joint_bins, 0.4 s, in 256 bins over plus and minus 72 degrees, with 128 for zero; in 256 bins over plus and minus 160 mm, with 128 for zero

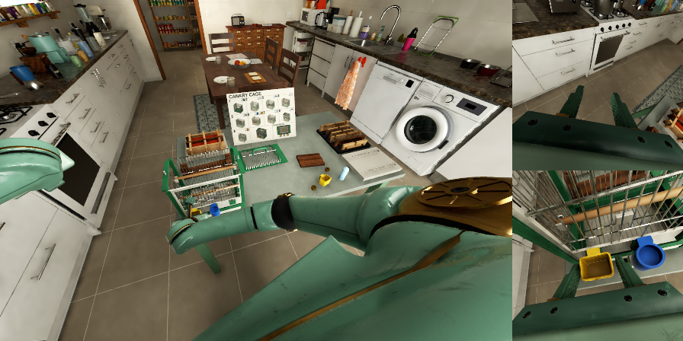R joints 42 4 -79 73 25 -95 -60, 498 -14 79, 66 -17 -73, -26 -97 0, 63. L joints 84 37 -86 97 62 -108 -55, 624 258 374, 71 41 -57, 50 -86 1, 50. Torso joints 439. Base. Head -33 47. Camera 103 -42 695, 57 -36 -74, -54 -84 0

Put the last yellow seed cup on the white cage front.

123 131 134 148 132 108 131 145 128 128 128 128 128 128 128 115 128 128 128 128 128 128
